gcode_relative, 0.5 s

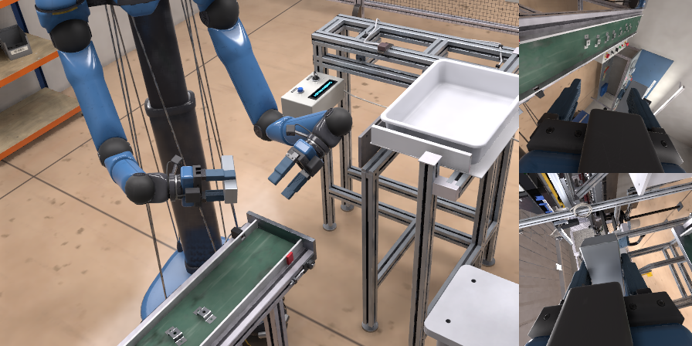R 575 168 311, 1 99 -15, 0 -15 -99, 51. L 565 296 271, 42 -78 -47, 32 -36 88, 79. Camera 1808 184 1276, -79 4 -61, 13 99 -11

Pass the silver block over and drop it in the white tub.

T1 G91 G1 X4.3 Y-6.7 Z19.2 A7.6 B-0.3 C0.1 S40.8
T2 G91 G1 X-26.7 Y-41.7 Z33.3 A-12.6 B-10.2 C-7.5 S79.0
